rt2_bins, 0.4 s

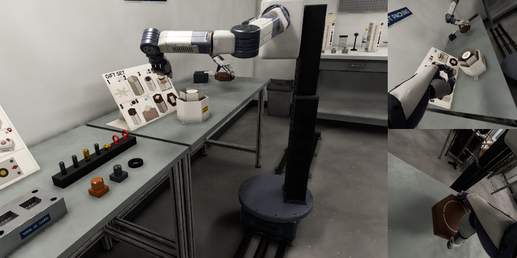R 369 -350 929, 4 -6 -100, -92 40 -6, 96, tips -4 -7 120, 24 120 114, 4 121 115, -13 128 107, -30 122 86. L 503 441 1072, 3 -17 -99, -17 97 -17, 0, tips 33 -78 94, 29 -109 121, 5 -40 64, -10 -38 59, -22 -37 55. Base. Camera 114 1513 1327, 23 -89 -39, -97 -23 -5

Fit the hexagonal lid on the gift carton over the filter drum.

0 139 199 145 125 124 97 0 128 128 128 128 128 128 128 128 128 128 128 128 128 128 128 128 128 128 128 128 128 255 128 128 128 128 128 128 128 128 128 128 128 128 128 128 128 128 128 128
